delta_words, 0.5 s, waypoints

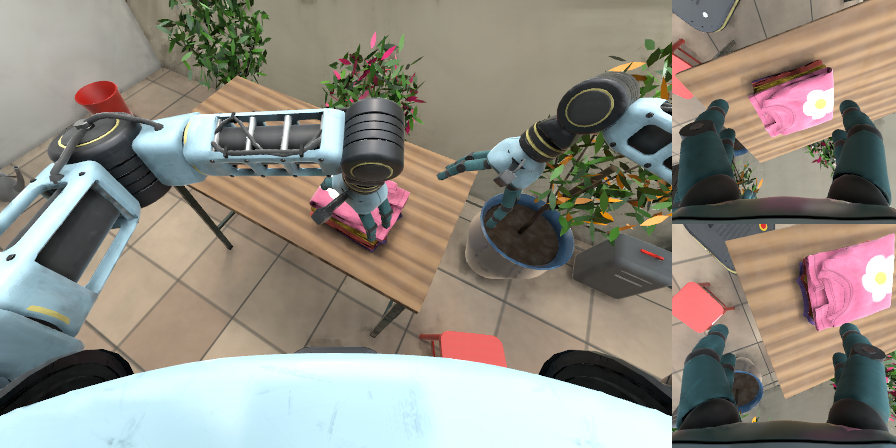R 271 430 314, -29 95 4, -67 -24 70, 112, tips 19 -66 131, 19 66 131, -19 66 131, -19 -66 131. L 35 414 279, -2 96 29, -66 -23 72, 112, tips 19 66 131, 19 -66 131, -19 -66 131, -19 66 131. Base. Head 0 60. Camera 655, 0 87 49, 100 0 0

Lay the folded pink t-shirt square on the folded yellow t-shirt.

R right 36 up 13 near 63 cw 9 tipright 4i500500500m500500500r500500500 L left 106 up 1 tipnear 4 cw 7 tipleft 2i500500500m500500500r500500500 B500500500 E500500
